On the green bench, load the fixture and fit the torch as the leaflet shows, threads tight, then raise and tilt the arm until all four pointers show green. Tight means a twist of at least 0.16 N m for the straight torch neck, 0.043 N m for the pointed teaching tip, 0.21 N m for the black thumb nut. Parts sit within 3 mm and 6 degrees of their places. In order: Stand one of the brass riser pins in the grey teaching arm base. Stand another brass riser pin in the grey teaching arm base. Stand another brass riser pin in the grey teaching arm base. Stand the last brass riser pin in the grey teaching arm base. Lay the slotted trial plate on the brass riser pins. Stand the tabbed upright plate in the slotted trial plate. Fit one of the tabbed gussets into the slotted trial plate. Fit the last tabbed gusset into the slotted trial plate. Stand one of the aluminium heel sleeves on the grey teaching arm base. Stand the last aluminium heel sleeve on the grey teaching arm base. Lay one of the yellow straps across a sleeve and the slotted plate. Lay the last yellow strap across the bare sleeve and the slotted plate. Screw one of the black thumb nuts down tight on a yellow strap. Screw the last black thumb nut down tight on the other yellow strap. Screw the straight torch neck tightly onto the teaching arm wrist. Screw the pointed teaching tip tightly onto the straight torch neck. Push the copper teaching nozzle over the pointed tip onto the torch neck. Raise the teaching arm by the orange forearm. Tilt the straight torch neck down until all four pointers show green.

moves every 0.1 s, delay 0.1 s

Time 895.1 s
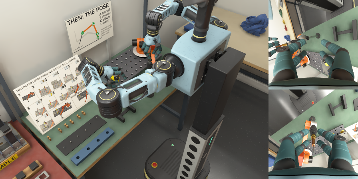C545 R522695518500600500405500468021t519481631i519519631m481519631r481481631e564653581 L478712486569567528440574470038t518527631i519473631m481473631r481527631e474665402

hold
hold
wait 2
R501499500t500505500i500495500m500495500r500505500
hold
R501499499t500505500r500505500
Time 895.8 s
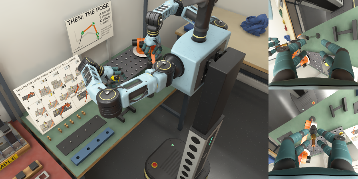C545 R522695519500600500406500465017t519483631i519517631m481517631r481483631e564653581 L478712486569567528440574470038t518527631i519473631m481473631r481527631e474665402

R501499499500501500500t500505500i500495500m500495500r500505500
Rt500505500i500495500m500495500r500505500
R502500500500501500500t500505500r500505500
R502500500500502500500t500505500i500495500m500495500r500500499
R501500500500506500500t500505500i500495500m500501500r500499500
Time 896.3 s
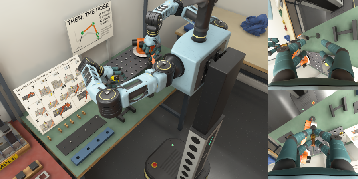C545 R522695518500600500406500466003t519491631i519510631m481512631r481488632e564653581 L478712486569567528440574470038t518527631i519473631m481473631r481527631e474665402

R497500500500526500500t500504500i500495500
R494500500500549501500t500501500i500499500m500497499r500502500
R491500501500566501500t500503498i500495497m500492497r500507497e500486496
R490500502500573501500t500508496i500489495m500486495r500513495
R491500505500574500500t500509496i500487494m500484494r500515494
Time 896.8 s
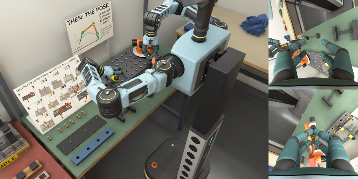C545 R519695518500600500402500522000t519494631i519507631m481511631r481488631e564651580 L478712486569567528440574470038t518527631i519473631m481473631r481527631e474665402

R492499507500575500500
R495499509500575501500t500508496i500488494
R497499510500575501500
R499499511500574501500
R501500512500574500500
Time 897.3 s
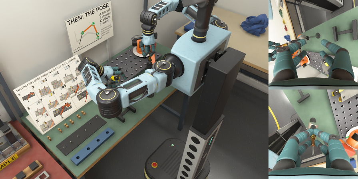C545 R516695522500600500475500597000t519495630i519507631m481510631r481489631e565646580 L478712486569567528440574470038t518527631i519473631m481473631r481527631e474665402

R504500511500575500500e511485503
R506500511501575500500
R508499509501575500500
R510499508501575500500
R512499506500575500500
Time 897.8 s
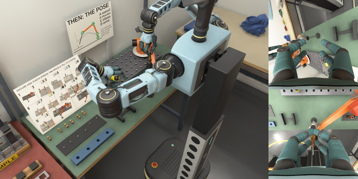C545 R517695526500600500575500566000t519495630i519507631m481510632r481488631e570640581 L478712486569567528440574470038t518527631i519473631m481473631r481527631e474665402

R513499504500575500500
R514500501500574500500e513481498
R513499499500574500500e512478495
R513499496500574500500
R512499494500575500500
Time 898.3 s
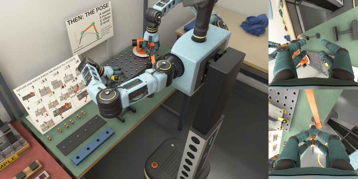C545 R522695527500600500593500463000t519495630i519507631m481510631r481488631e576633581 L478712486569567528440574470038t518527631i519473631m481473631r481527631e474665402

R510500492500575500500
R508499491500575499500
R505500490500575499500
R503500490500571500500e502476479
R502500492500550500500e502482483
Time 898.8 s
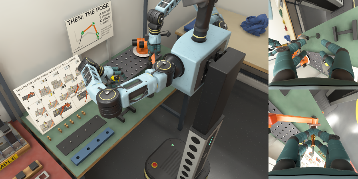C545 R525695523500600500509500400000t519495630i519507631m481510632r481489631e578623576 L478712486569567528440574470038t518527631i519473631m481473631r481527631e474665402

R502499496499527500500
hold
hold
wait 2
R502500501501499501500t500506497i500490495m500487494r500512495
R503499501501498501500t500499499i500498498m500495497r500505497
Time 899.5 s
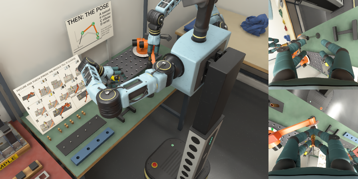C545 R525695521500600500475500403000t519495630i519507631m481510632r481489631e579619572 L478712486569567528440574470038t518527631i519473631m481473631r481527631e474665402

R503499501500495500500t500491500i500507500m500504499r500497499
R503499502500490500500t500488501i500510501m500507500r500494500
R502499505500471500500m500507499r500494500
R501499508500450500500m500505500
R500500510500434500500i500503500m500502500r500498500
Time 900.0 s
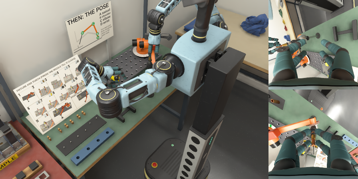C545 R525695522500600500488500401013t519485631i519514631m481516631r481484631e579620573 L478712486569567528440574470038t518527631i519473631m481473631r481527631e474665402

R497500511500428500500
R495500510500426500500
R493500509500426500500m500499500
R492500506500426500500e491520508
R491500504500426501500
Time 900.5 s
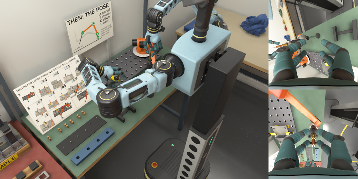C545 R523695527500600500579500438018t519483631i519517631m481518631r481483631e577630580 L478712486569567528440574470038t518527631i519473631m481473631r481527631e474665402

R490499501500426501500
R491500499501425501500
R491500496501425501500
R492500494500426500500
R493500492500426500500
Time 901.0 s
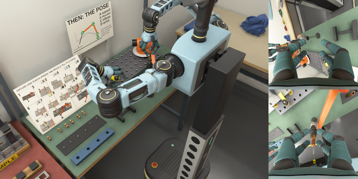C545 R518695527500600500591500542018t519483631i519517631m481517631r481483631e572638582 L478712486569567528440574470038t518527631i519473631m481473631r481527631e474665402

R495500490500426500500e487512495
R497500489500426501500
R500499488500426501500
R503499489500426500500
R506500489500426500500
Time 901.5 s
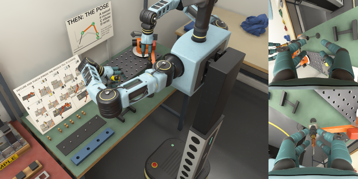C545 R515695523500600500505500600018t519483631i519517631m481517631r481483631e566644580 L478712486569567528440574470038t518527631i519473631m481473631r481527631e474665402

R507500490500426500500
R509500491500425500500
R511500493500426500500
R513500496500426499500e499510502
R514500498500426499500e501510504
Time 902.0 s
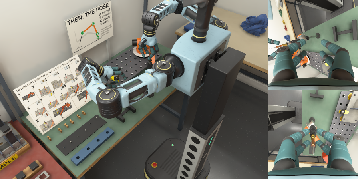C545 R518695519499600501413499550018t519483631i519517631m481517631r481483631e564650579 L478712486569567528440574470038t518527631i519473631m481473631r481527631e474665402

R513500500500430499500e501508503
R509500500500450500500e501507503
R505499501500473500500
hold
R502500500
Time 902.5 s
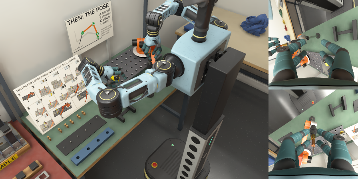C545 R522695518499600500406500466018t519483631i519517631m481517631r481483631e564653581 L478712486569567528440574470038t518527631i519473631m481473631r481527631e474665402

R502500500
hold
R502499500500501500500t500506500i500495500m500495500r500505500
hold
R502500500500501500500t500506500i500495500m500495500r500505500
R501500500500501500500t500506500i500495500m500495500r500505500
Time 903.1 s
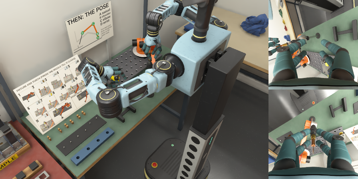C545 R522695518500600500406500465011t519487631i519514631m481514631r481485631e564653581 L478712486569567528440574470038t518527631i519473631m481473631r481527631e474665402

Rt500506500i500495500m500495500r500505500
R502500500500501500500t500506500i500495500m500499500r500501500
R502500500500502500500i500495500m500500499r500500499
Rt500502499i500499500m500497499r500503499
R499500500500515500500t500504498i500495497m500491497r500508497
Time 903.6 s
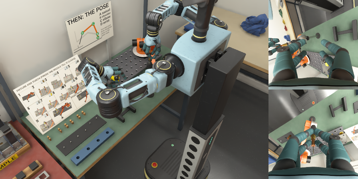C545 R522695518500600500406500466000t519494632i519508631m481512632r481488632e564653581 L478712486569567528440574470038t518527631i519473631m481473631r481527631e474665402

R496500499500538500500t500507496i500490495m500486495r500513495
R492500500500559500500t500508496i500487494m500484494r500515494
R491500501500570501500t500508496m500485493
R491500504500574501500
R492500506500575501500
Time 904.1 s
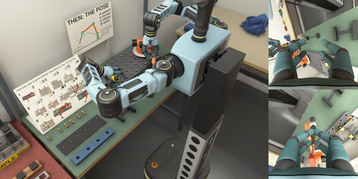C545 R519695518501600500402501522000t519496631i519507631m481510631r481489631e563651579 L478712486569567528440574470038t518527631i519473631m481473631r481527631e474665402

R493500509500575501500
R495499510500575501500e507487502
R498499511500575501500e508486502
R500499512500574501500m500486494e510486503
R503500512500574500500e510487503
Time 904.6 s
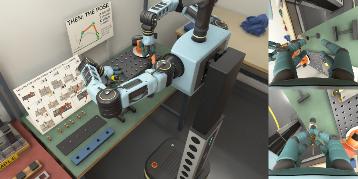C545 R516695522500600500476500597000t519496631i519507631m481510631r481489631e565646580 L478712486569567528440574470038t518527631i519473631m481473631r481527631e474665402

R505500511500574500500
R508500510500575500500
R510499509500575500500
R511499507501575500500
R513499505501575500500
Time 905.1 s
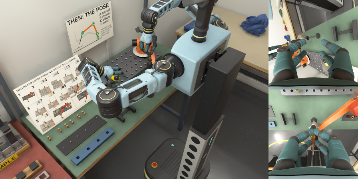C545 R517695526500600499575500566000t519496631i519507631m481510631r481489631e571640582 L478712486569567528440574470038t518527631i519473631m481473631r481527631e474665402

R513499502500575500500e512481498
R514500500500574500500e512479496
R513499497500574500500
R512499494500575500500
R511500492500575500500
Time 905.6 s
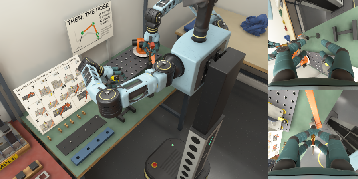C545 R522695527500600500593501463000t519496631i519507631m481510631r481489631e576632581 L478712486569567528440574470038t518527631i519473631m481473631r481527631e474665402

R509500491499575500500
R507499490499575500500
R504499489499575500500e503475480
R502499491500562500500
R502499494500538500500
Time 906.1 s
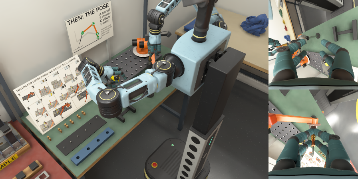C545 R525695523500600500508500400000t519496631i519507631m481510631r481489631e578623575 L478712486569567528440574470038t518527631i519473631m481473631r481527631e474665402

R502499498
hold
hold
hold
R502500501500499500500i500489494
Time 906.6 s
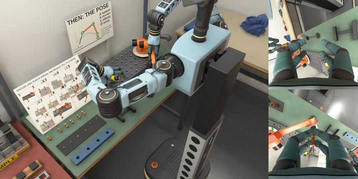C545 R525695522500600500475500403000t519496631i519507631m481511632r481489631e579619572 L478712486569567528440574470038t518527631i519473631m481473631r481527631e474665402

R502500501500498500500t500502498i500494497m500490496r500509496
R502499501500496500500t500494499i500503499m500499498r500500498
R502499502500490500500t500488501i500509501m500506500r500494500
R502499505500470500500t500489501i500510501m500506500r500494500
R502499509500449500500m500506500r500494500
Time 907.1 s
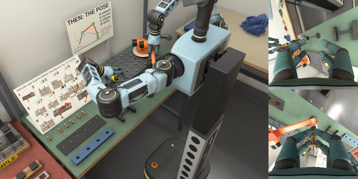C545 R525695522500600500483500401007t519488631i519511630m481513631r481487631e579620573 L478712486569567528440574470038t518527631i519473631m481473631r481527631e474665402

R500499511500434500500m500503499r500497500
R498500511500428500500m500501500r500499500
R495500510500426500500
R493500508500426500500
R491500506500426500500
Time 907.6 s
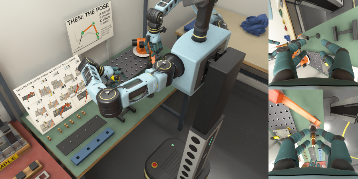C545 R523695526500600500572500430018t519483631i519517631m481517631r481483631e577629580 L478712486569567528440574470038t518527631i519473631m481473631r481527631e474665402

R491500504500426501500e490518504
R491500501500426501500
R491500499500426501500
R491500496500426501500
R491499494500426501500
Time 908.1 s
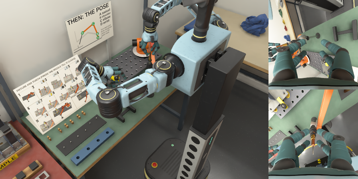C545 R519695527500600500595500532018t519483631i519517631m481517631r481483631e573637582 L478712486569567528440574470038t518527631i519473631m481473631r481527631e474665402

R493499492500426501500
R495500491500426500500
R498500489500426500500
R500500488500426501500e490509495
R503500488500426501500e492508496
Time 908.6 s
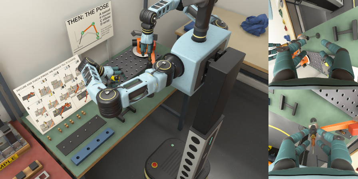C545 R516695524501600500516500599018t519483631i519517631m481517631r481483631e567644581 L478712486569567528440574470038t518527631i519473631m481473631r481527631e474665402

R505500489500426501500
R507500490500426500500
R509499492500425500500
R511500493500425500500
R513500495500426500500
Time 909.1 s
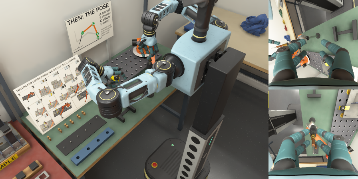C545 R517695519500600500419500559018t519483631i519517631m481517631r481483631e564648579 L478712486569567528440574470038t518527631i519473631m481473631r481527631e474665402

R514500498500426499500
R513499500500430499500
R509499501500450500500
R505500501500474500500
R503500500
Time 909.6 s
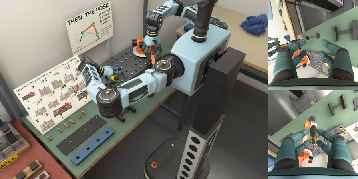C545 R522695518500600500405500468018t519483631i519517631m481517631r481483631e564654581 L478712486569567528440574470038t518527631i519473631m481473631r481527631e474665402

hold
hold
R502500500500500500500
Rt500505500i500495500m500494500r500505500
hold
Rt500505500i500495500m500494500
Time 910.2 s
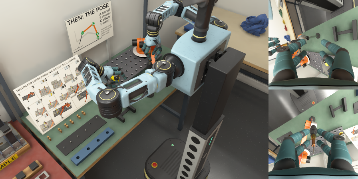C545 R522695518500600500406500465017t519484631i519517631m481517631r481483631e564654581 L478712486569567528440574470038t518527631i519473631m481473631r481527631e474665402

R501499500500501500500t500505500i500495500m500494500r500505500
Rt500505500i500495500m500499499r500505500
R502499500500501500500t500505500i500495500r500505500
R502500500500502500500t500505500i500495500m500500499r500500499
Rt500501499i500498499m500496499r500503499
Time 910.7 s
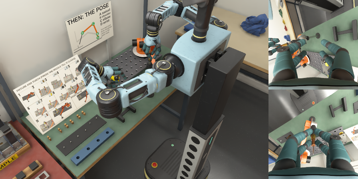C545 R522695518500600500406500466001t519492631i519509631m481513632r481489632e564654581 L478712486569567528440574470038t518527631i519473631m481473631r481527631e474665402

R499500499500515500500t500503498i500494497m500491497r500507497
R495500499500538500500t500506497i500490495m500486495r500513495
R492500500500559500500t500507496i500488494m500485494r500514494e499488496
R491500502500570500500r500514494
R491500504500574501500m500486494
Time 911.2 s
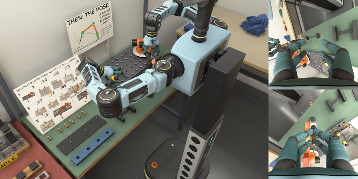C545 R520695518501600500400501501000t519494630i519506630m481511631r481490631e563652580 L478712486569567528440574470038t518527631i519473631m481473631r481527631e474665402

R492499507500575501500
R493500509500575501500i500490495
R495499511500575501500
R498500512500574500500
R500500512500574500500e509486503
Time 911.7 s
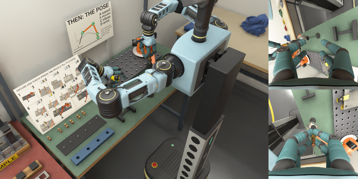C545 R516695521500600500455500589000t519494630i519506630m481511631r481490631e565647580 L478712486569567528440574470038t518527631i519473631m481473631r481527631e474665402

R503500512500574500500
R505499512501575500500
R508499511501575500500
R510499509501575500500
R512500507500575500500
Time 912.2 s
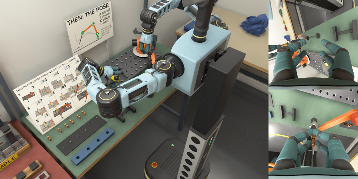C545 R516695525500600500559500581000t519494630i519506630m481511631r481489631e569642581 L478712486569567528440574470038t518527631i519473631m481473631r481527631e474665402

R513500505500574500500e513483501
R514500503500574500500e512481498
R514499500500574500500
R513499497500575500500
R512499495500575499500
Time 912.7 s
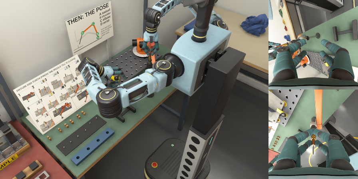C545 R521695527499600500599500484000t519494630i519506630m481511631r481489631e575635582 L478712486569567528440574470038t518527631i519473631m481473631r481527631e474665402

R511500493500575499500
R509499491500575499500e505477485
R506499489500575500500e504475482
R504499489500575500500e503475480
R502500490500561500500
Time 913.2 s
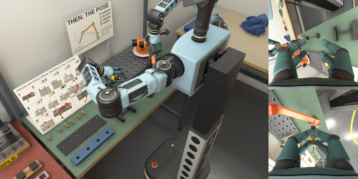C545 R525695524500600500530500405000t519494630i519506630m481511631r481490631e578625577 L478712486569567528440574470038t518527631i519473631m481473631r481527631e474666402

R502500494500538500500
hold
R502499500
hold
hold
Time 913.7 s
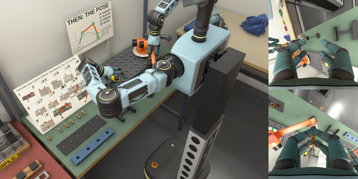C545 R525696521500600500475500403000t519494630i519506630m481511631r481490631e578620572 L478712486569567528440574470038t518527631i519473631m481473631r481527631e474665402

Rt500505498i500492496m500488495r500512495
R502499501499498500500t500498500i500499499m500495497r500505497
R502499501499495501500t500491501i500508500m500503499r500496499
R502499502500489501500t500489501i500511501m500506500r500494500
R502499505500470501500m500506500r500493500
R502499508500449500500
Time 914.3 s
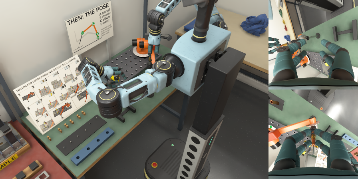C545 R525695522500600500484500401011t519486631i519513630m481515631r481486631e579621573 L478712486569567528440574470038t518527631i519473631m481473631r481527631e474665402

R500500510500433500500m500502500r500498500
R497500511500427500500
R495500510500425500500
R493500509501425500500
R492500506501425501500e491519506
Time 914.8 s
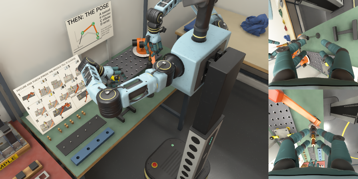C545 R523695526500600499573499431018t519483631i519517631m481518631r481483631e577630580 L478712486569567528440574470038t518527631i519473631m481473631r481527631e474665402

R491500504500425501500e491517504
R490500501500425501500
R490500498500425500500
R491500496500425501500
R492500494500425501500
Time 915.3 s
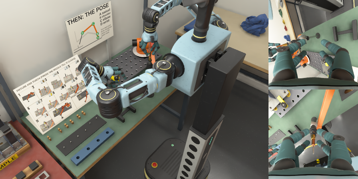C545 R519695527501600500594500534018t519483631i519517631m481518631r481483631e573638582 L478712486569567528440574470038t518527631i519473631m481473631r481527631e474665402

R493499492500424501500
R495499490500424501500
R498500489500425500500
R501500488500425501500e490509495
R504500488500425501500
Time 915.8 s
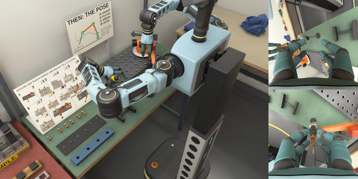C545 R516695523501600500511500599018t519483631i519517631m481518631r481483631e567645581 L478712486569567528440574470038t518527631i519473631m481473631r481527631e474665402

R505499489500429501500
R505500493500449500500
hold
R502500499
hold
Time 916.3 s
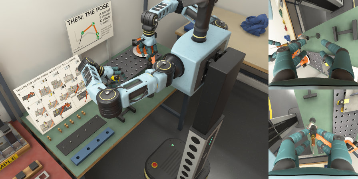C545 R517695520500600500438500578018t519483631i519517631m481518631r481483631e564648579 L478712486569567528440574470038t518527631i519473631m481473631r481527631e474665402

hold
Rt500504500i500495500m500495500r500505500
hold
Rt500504500m500495500
R502499501500501500500t500504500i500495500m500495500r500505500
Rt500504500i500495500m500495500r500505500
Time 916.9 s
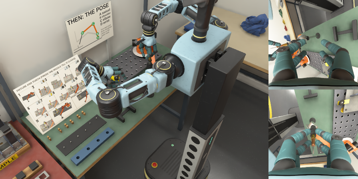C545 R517695520500600500438500578009t519487631i519512631m481513631r481487631e564648579 L478712486569567528440574470038t518527631i519473631m481473631r481527631e474665402

R502499500500501500500t500504500i500495500m500495500r500502500
R501500500500502500500t500504500i500495500m500500499r500500499
R501500501500506500500t500504500i500495500m500500499r500500499
R500500504500526500500t500504500
R499500507500547500500t500501500i500498499m500495499r500504499
